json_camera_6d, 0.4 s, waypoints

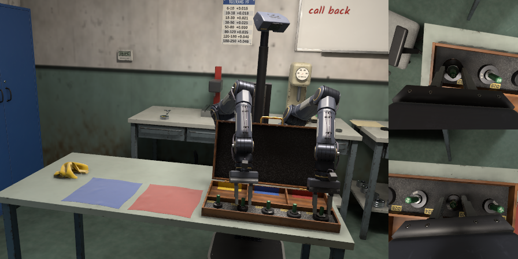R 195 288 1286, -4 98 -17, -100 -4 2, 41. L 489 313 1237, -7 100 0, -99 -7 13, 40. Base. Camera 636, 3 -97 -24
{"right": {"position": [0.195, 0.288, 1.286], "rotation": [-0.009, -0.175, -0.985, -0.999, -0.038, 0.016], "gripper": 0.041}, "left": {"position": [0.489, 0.313, 1.237], "rotation": [-0.128, -0.008, -0.992, -0.990, -0.066, 0.128], "gripper": 0.040}, "base": [0.000, 0.000, 0.000]}

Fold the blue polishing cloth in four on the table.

{"right": {"position": [0.165, 0.168, 1.287], "rotation": [0.294, -0.038, -0.955, -0.956, -0.006, -0.294], "gripper": 0.040}, "left": {"position": [0.474, 0.207, 1.233], "rotation": [-0.416, 0.022, -0.909, -0.905, -0.105, 0.411], "gripper": 0.040}, "base": [0.000, 0.000, 0.000]}
